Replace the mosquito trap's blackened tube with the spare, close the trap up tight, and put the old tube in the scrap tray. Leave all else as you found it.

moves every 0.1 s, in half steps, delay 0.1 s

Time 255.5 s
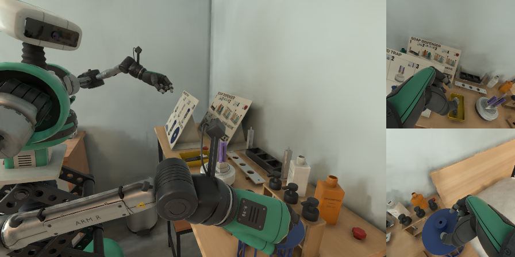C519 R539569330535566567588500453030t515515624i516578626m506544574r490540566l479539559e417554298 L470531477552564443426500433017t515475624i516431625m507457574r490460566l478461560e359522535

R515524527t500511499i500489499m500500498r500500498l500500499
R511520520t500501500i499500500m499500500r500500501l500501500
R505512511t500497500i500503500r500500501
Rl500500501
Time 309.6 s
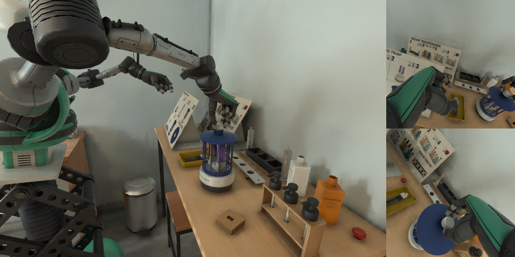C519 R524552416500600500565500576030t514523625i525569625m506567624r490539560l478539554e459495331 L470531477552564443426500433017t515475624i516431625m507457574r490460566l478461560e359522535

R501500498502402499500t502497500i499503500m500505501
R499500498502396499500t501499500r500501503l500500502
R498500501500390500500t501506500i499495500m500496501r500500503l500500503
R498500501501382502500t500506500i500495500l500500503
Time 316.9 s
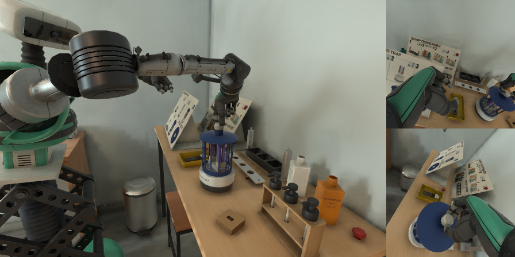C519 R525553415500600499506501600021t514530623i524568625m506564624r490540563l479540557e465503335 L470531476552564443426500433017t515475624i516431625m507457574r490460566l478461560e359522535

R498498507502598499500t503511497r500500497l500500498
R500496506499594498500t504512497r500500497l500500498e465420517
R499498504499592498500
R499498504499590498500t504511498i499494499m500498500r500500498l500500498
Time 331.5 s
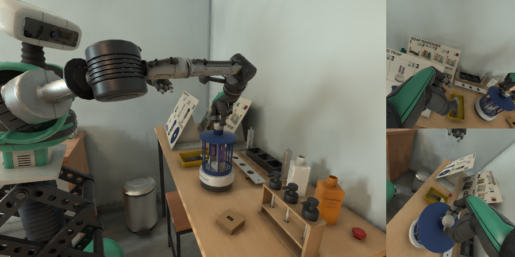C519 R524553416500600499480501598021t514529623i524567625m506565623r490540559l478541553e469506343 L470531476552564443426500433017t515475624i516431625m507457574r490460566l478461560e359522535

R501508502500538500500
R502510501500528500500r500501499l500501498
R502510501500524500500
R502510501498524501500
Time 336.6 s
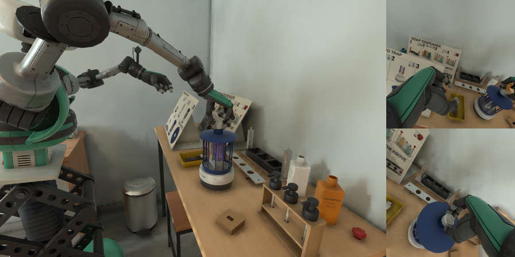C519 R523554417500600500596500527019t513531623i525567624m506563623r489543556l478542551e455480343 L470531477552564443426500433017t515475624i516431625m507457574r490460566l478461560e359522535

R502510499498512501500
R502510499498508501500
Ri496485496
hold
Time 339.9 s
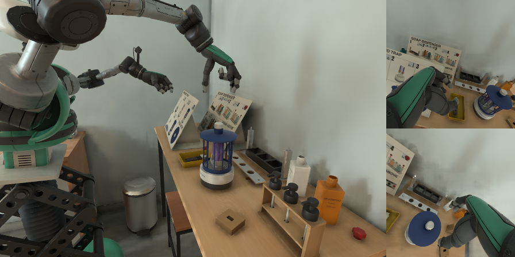C519 R522518416500600500598500520079t515500625i523595626m506594626r490541564l479539558e452479339 L470531477552564443426500433017t515475624i516431625m507457574r490460566l478461560e359522535

R437456473r500499501
R425510468l500500501
R427556467
R437580471
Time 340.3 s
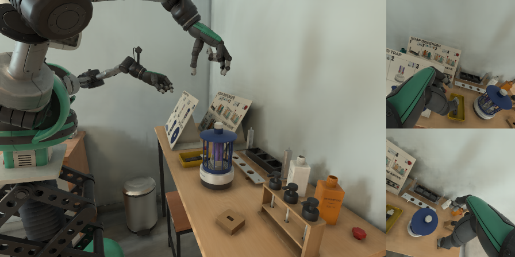C519 R512508412500600500598500520080t515500625i523595626m506594626r490540566l479539560e448478333 L470531477552564443426500433017t515475624i516431625m507457574r490460566l478461560e359522535

R446578477
R461558483
R475536490
R488518495
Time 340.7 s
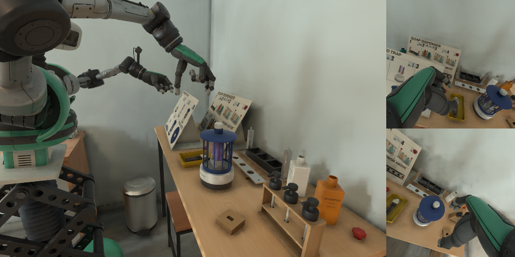C519 R500524406500600500598500520080t515500625i523595626m506594626r490540566l479539560e445485321 L471532477552564443426500433017t515475624i516431625m507457574r490460566l478461560e359522535

hold
hold
hold
hold
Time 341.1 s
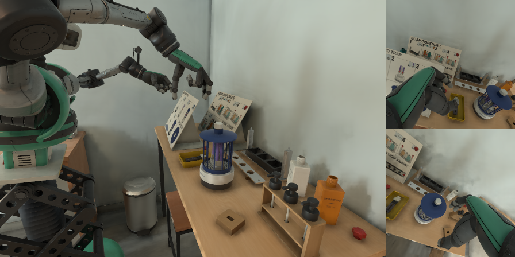C519 R499525406500600500598500520080t515500625i523595626m506594626r490540566l479539560e445486321 L471532477552564443426500433017t515475624i516431625m507457574r490460566l478461560e359522535

R498498501
hold
hold
hold
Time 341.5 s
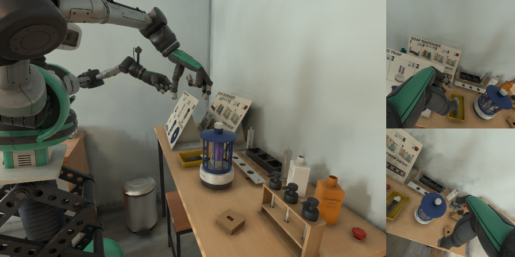C519 R499525406500600500598500520080t515500625i523595626m506594626r490540566l479539560e445485321 L470531477552564443426500433017t515475624i516431625m507457574r490460566l478461560e359522535

hold
hold
hold
hold
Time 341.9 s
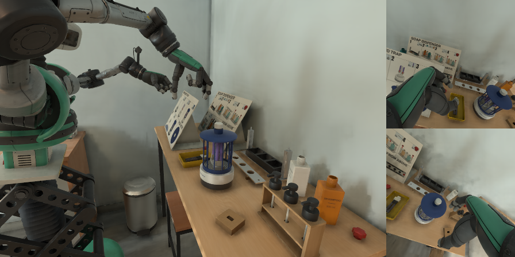C519 R499525406500600500598500520080t515500625i523595626m506594626r490540566l479539560e445485321 L471532477552564443426500433017t515475624i516431625m507457574r490460566l478461560e359522535

done
